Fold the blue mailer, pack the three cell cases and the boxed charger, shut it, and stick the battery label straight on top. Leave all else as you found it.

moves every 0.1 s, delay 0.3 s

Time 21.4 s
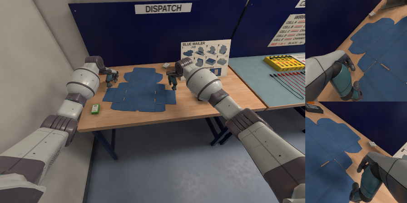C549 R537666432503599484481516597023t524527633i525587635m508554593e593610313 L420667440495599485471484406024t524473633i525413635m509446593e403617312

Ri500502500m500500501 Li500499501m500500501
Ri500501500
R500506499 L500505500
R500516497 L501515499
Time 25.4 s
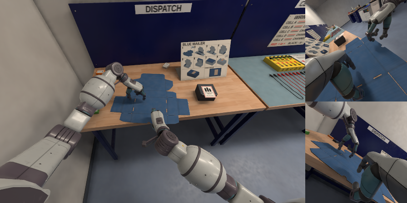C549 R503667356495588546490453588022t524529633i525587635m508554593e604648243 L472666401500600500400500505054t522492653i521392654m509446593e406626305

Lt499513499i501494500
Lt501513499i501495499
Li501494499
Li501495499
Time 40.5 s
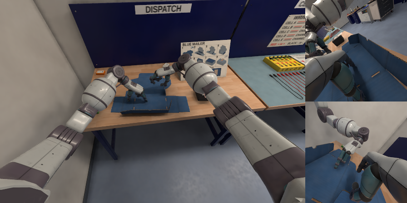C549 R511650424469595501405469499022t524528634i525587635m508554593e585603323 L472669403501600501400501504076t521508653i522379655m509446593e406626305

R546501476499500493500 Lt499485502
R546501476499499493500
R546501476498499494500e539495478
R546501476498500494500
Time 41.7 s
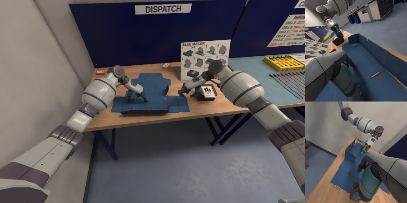C549 R559657397491600500400491500022t524529634i525587635m508554593e625604297 L472669403501600501400501504076t521508653i522379655m509446593e406626305

hold
hold
Lt499484502
R499503502
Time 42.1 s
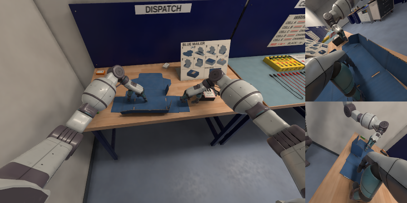C549 R563668395491600500400491500022t524529634i525587635m508554593e625607294 L472669403501600501400501504076t521508653i522379655m509446593e406626305

hold
R499502502
hold
hold
hold
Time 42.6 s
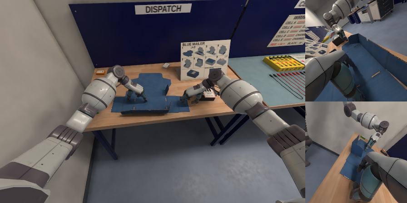C549 R563668395491600500400491500022t524529634i525587635m508554593e625607294 L472669403501600501400501504076t521509653i522379655m509446593e406626305

R499511502 Lt499484503
R497519503 Lt499485503
R496520502
R496514503 Lt499485502
R496508502
R493506501
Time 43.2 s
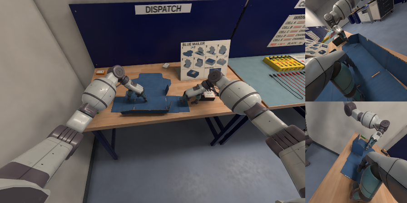C549 R562672395491600500400491500022t524529634i525587635m508554593e623609295 L472669403501600501400501504076t521509653i522379655m509446593e406626305

R491506501
R490506502
R491506502
R491505502t501501501 Lt500485503
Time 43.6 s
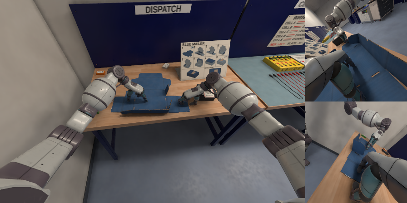C549 R560674396491600500400491500022t524529633i525587635m508554593e622610295 L472669403501600501400501504076t521509653i521379655m509446593e406626306

R493503502500500502500
R494500502500499504500
R495496502500499507500
R495491502499500508500t500502499i500499501
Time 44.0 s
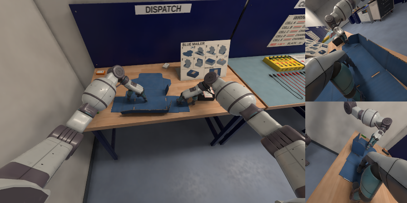C549 R558673396492600500400492500023t524527634i525587635m508554593e621610296 L472669403501600501400501504076t521509653i521379655m509446593e406626306

R494485502499500510500t500505497i500498500m500500499 Lt500485502
R492482502500500511500t500510496i500495498m500500496
R489483501500500513500t501516494i502490496
R487484502499499513500t501518494i502489496m500500496 Lt500485503
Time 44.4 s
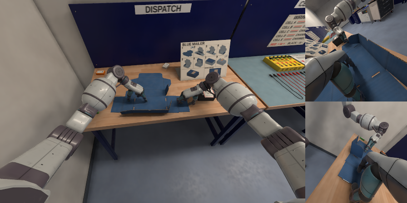C549 R557671395485599500401485499025t524525636i525587635m508554593e621611294 L472669402501600501400501504076t521509653i522380655m509446593e406626305

R484487502499499513500t501514496i501495498m500500496
R481491502499499513500t500508499i499502501m500500496e493508500 Li504513503
R480495501499500512500t500504502i500502502m500500496
R483498501499500511500t500502503i500499501
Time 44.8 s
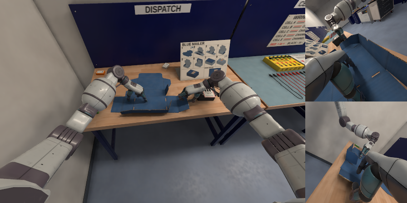C549 R554661396467594500406467499012t525533631i527576631m508554589e620613293 L472669403501600501400501504076t521510653i521380656m509446593e406626306

R487504502t500502503i500496500 Li504512502
R492511503t500503501i500494499m500500499 Lt501486502
R494516503499500497500t501503502i501494499m500500499 Li504511502
R496519502499500493500t500502503i501494499m500501498 Li504511502
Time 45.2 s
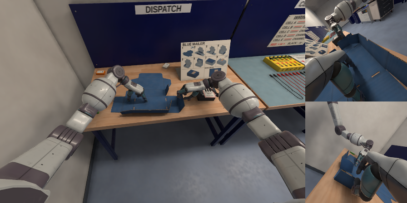C549 R548656395453588500412453499003t524542629i527577633m508555584e618615292 L472669402501600501400501504076t521509653i521380656m509446593e406626305

R499517502500500489500t500501503i501495499
R504509503500500487500t501506499i501494499 Li504512503
R505506502500500486500t501507498i501494499m500500501 Lt501487503i504513503
R504505502500500488500t501508497i501494498 Li504514503
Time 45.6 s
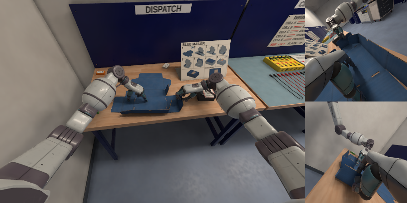C549 R547661395456590500410456500000t525546630i528571632m508555583e617616293 L472669402501600501400501504076t521509653i521379655m509446593e406626305

R502504502500500492500t501509497i501493498
Rt501510496i501492497m500500499 Lt501487502
Rt501509497i501493498m501500497 Li504514503
Rt501510496i501492497
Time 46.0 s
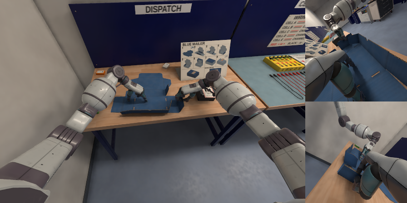C549 R549663395474597500403474499000t525548631i528568632m508555583e620612294 L472669402501600501400501505076t522508653i522379655m509446593e406626305

Rt502512494i502490495
Rt502513493i502488494 Li503514503
Rt502514493
Li503513502
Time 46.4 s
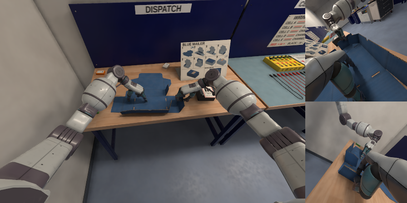C549 R549663395476597501403476499000t525549632i528568633m509555580e620612295 L472669402501600501400501505076t522509653i522380655m509446593e406626305

Rt502515492i503487493
Li504512502
R499503502 Li504512502
R493490503499500496500t502516491i503485492 Lt501487503
R486477503499500493500e504485510 Li504513503
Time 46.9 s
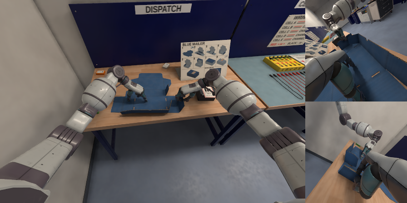C549 R549663395476597501403476499000t525549632i528568633m509555580e620612295 L472669402501600501400501505076t521509653i521379655m509446593e406626305

R475468503500500490500t503517490i503484491m500500499 Li503514503
R466471503500500488500
R458477503500500488500
R454484503500500488500 Lt501487502
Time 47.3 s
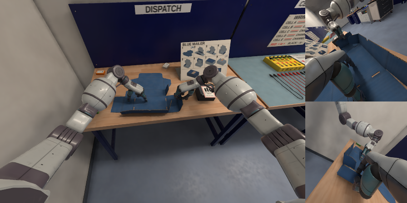C549 R546657395482598500402482499000t525549632i528567634m509555580e621609296 L472669402501600501400501505076t522509653i522379655m509446593e406626305

R452493503499499489500
R452500503499499490500t502519490i503483488
R454508503499499491500 Li504513503
R458512503499499492500
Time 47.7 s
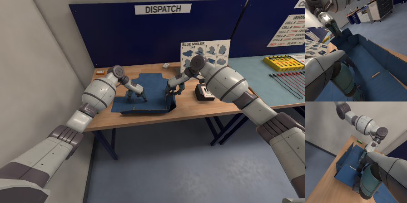C549 R529646396502600501400502500000t525547632i528569636m509555579e614602308 L472669403501600501400501505076t521509653i521380655m509446593e406626306

R465515503499499495500t503518492i505479486
R476514504499500499500t502513495i503483490e485502508
R501504504499500504500t501504499i501493497 Li504512502
R524492503499499508500t499500500i498499499
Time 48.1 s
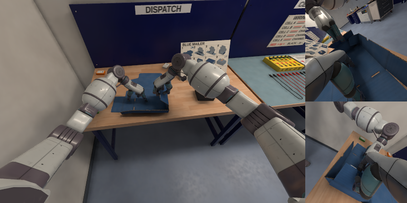C549 R513648395515599501401515500000t524548630i527572637m509555579e603601316 L473669403501600501400501505076t521509653i521380656m509446593e406626306

R531483502499499510500t498499501i493500499 Li504511502
R525479503499499510500t499498501i498501499
R518477504499499509500t500498500 Li504512503
R516480503499500508500t500496501i499504500 Lt502488503i504512503
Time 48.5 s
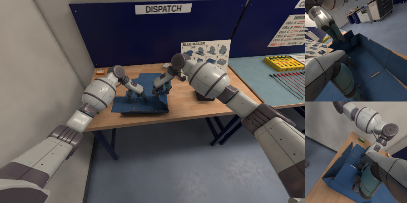C549 R518645395508600501400508500000t524547630i527572637m509555579e608601313 L472669402501600501400501505076t522508653i522379655m509446593e406626305

R510489502499500506500t500492501i499508499m500499504 Li504513503
R505498502t500488503i499510499m499500507
Rt500487502i499510499m499500507
Rt500489502i499508499m499500508 Lt501488502i503511502
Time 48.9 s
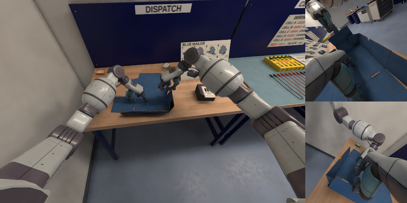C549 R524636395496600501400496499002t524543631i526576637m509555580e614600309 L472669402501600501400501505075t522508653i522380656m509446593e406626305

Rt500494500i499504499m500500507
Rt500498500 Li503510502
Rt500498503i499503505
Rt500489513i497514515m500500501
